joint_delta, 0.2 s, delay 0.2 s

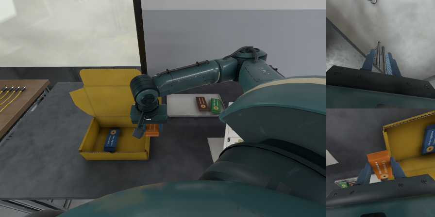R joints 71 57 -85 128 67 -93 112, 362 -231 135, 9 -14 -99, 66 75 -4, 47. L joints 103 73 -110 125 89 -82 51, 360 300 185, 0 0 -100, 0 100 0, 30. Torso joints 442. Base. Head -40 46. Camera 91 -52 571, 53 -45 -72, -65 -76 0

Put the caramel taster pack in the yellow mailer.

R517299455357393484544490 L499500499501499501500500 T501 B500500500 E500500
